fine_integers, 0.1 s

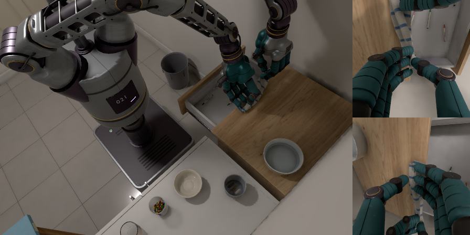R 552 428 210, 39 1 -92, -92 0 -39, 14, tips 0 -23 232, 37 20 234, 0 20 235, -37 20 235. L 523 606 236, 0 0 -100, -100 1 0, 0, tips 0 14 230, 37 -6 233, 0 -14 236, -37 -7 232. Camera 924 -135 1220, -46 22 -86, 65 74 -15
55239,42769,21020,-19981,19937,-3898,1437,0,-2252,23152,3685,2007,23431,0,2015,23487,-3685,1977,23494,52261,60643,23631,-22128,22249,-10,0,0,1362,23041,3685,-580,23265,0,-1400,23570,-3685,-708,23246

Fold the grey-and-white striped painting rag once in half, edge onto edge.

53865,42611,21587,-19306,19245,-4907,3254,0,-3452,23152,3685,3107,23431,0,3115,23387,-3685,3177,23394,52283,60653,23616,-22133,22247,-9,0,0,662,22747,3685,-578,23260,0,-581,23235,-3685,-737,23261
